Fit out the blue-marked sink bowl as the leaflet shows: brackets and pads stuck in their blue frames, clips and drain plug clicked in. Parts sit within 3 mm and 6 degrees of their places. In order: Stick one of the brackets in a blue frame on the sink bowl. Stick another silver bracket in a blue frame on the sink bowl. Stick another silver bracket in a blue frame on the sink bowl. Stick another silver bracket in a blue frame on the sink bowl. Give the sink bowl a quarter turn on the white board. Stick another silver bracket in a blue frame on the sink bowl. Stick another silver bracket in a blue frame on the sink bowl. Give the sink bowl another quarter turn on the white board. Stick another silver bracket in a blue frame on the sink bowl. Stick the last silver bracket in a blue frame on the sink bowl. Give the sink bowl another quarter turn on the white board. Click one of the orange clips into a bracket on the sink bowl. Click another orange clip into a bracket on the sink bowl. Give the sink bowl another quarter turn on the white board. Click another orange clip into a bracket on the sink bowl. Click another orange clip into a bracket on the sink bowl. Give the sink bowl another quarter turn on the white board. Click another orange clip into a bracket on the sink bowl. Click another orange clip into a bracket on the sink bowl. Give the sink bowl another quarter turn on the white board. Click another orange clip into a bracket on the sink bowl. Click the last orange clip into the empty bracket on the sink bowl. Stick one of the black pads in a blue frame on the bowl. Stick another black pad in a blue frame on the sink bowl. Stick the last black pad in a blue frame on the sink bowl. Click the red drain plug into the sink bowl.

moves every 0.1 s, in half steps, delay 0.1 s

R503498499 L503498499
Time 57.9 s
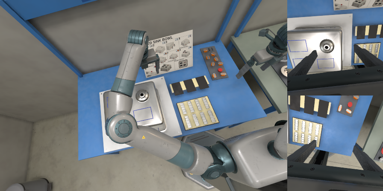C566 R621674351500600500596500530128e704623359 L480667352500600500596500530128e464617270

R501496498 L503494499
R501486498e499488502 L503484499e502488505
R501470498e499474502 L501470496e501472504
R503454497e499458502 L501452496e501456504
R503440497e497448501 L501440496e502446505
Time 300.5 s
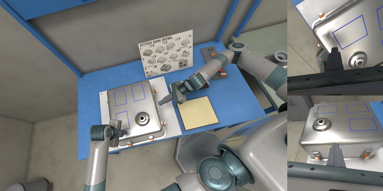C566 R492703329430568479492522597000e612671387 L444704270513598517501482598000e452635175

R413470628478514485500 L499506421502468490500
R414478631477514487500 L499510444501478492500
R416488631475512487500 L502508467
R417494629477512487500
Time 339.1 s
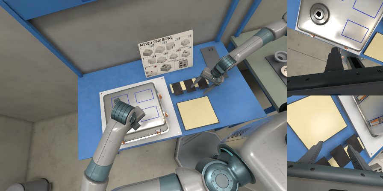C566 R574728360468594487410475537086e669632396 L467680282500600500572500569000e439635205

R630472592528452463500e547424481
R628472593526454465500
R623472594521458467500e563476478
R611474587517464472500e559490479
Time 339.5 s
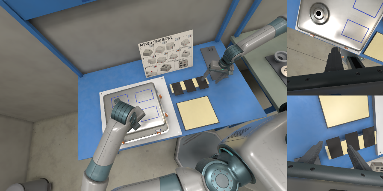C566 R592724373486599494402487512086e679622392 L467680282500600500572500569000e439635205

R596478575511474476500
R574484561508482484500
R553488543
R531494526502494494500
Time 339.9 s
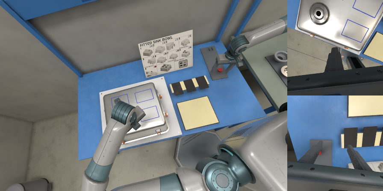C566 R606721385498600499400498497086e687622389 L467680282500600500572500569000e439635205

R517496512
hold
hold
hold
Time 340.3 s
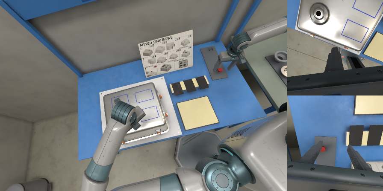C566 R609720387500600500400500495086e689622388 L467680283500600500572500569000e439635205

hold
hold
R503498497
R504496495 L504498499
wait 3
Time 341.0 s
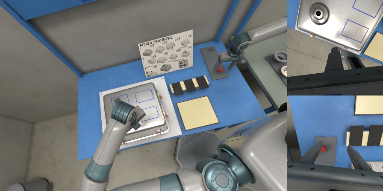C566 R609720387500600500400500495086e689622388 L467680283500600500572500569000e439635206

hold
B501503501
B504513506
B507526512
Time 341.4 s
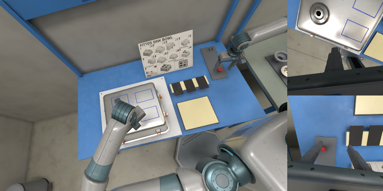C566 R607720387499600500400499494086e686622388 L466680282499600500572500570000e437635204

B510539518
B513549523
B515556526
B516559528
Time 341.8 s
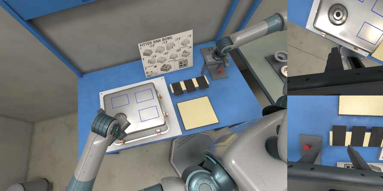C566 R572720380500600500401500487086e656622388 L439681264500600500566500575000e421635187

B516559528
B515556526
B513549523
B510539519
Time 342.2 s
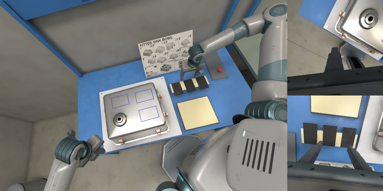C566 R540720370500600500402500479086e622622385 L416681245500600500561500580000e402635167

B507527513
B504514507
hold
hold
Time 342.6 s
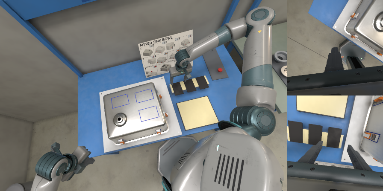C566 R532720368500600500403500478086e612622383 L411680240500600500559500581000e396635160

hold
hold
hold
R497498497
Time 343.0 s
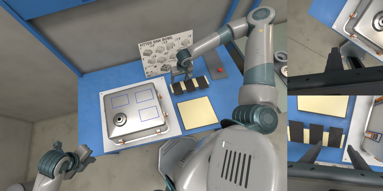C566 R533720368500600500403500478086e611622383 L411680241500600500559500581000e397635160

hold
hold
R504512499
R504526499
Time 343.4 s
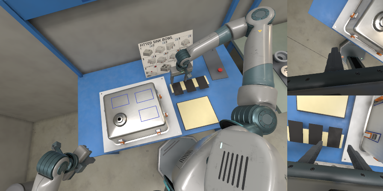C566 R533721368500600500403500478086e611622383 L411680241500600500559500581000e397635160

R505544498
R505558498e497552508
R507570498
R508572501502502501500
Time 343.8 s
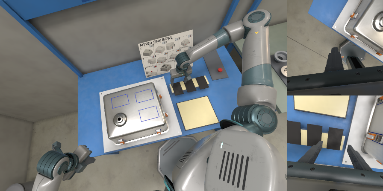C566 R534730368500600500403500478086e610629384 L411680241500600500559500581000e397635160

R508562501
R507546498
R505528498500500500500
hold
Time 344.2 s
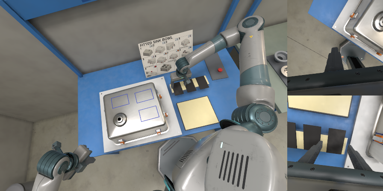C566 R534738368500600500402500478086e609634385 L411680241500600500559500581000e397635160

hold
hold
hold
R500516500
R497536501
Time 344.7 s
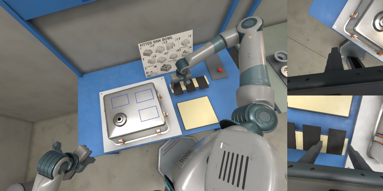C566 R534739368500600500402500478086e609634385 L411680241500600500559500581000e397635160

R497552501
R497556501
R500546500
R500534500
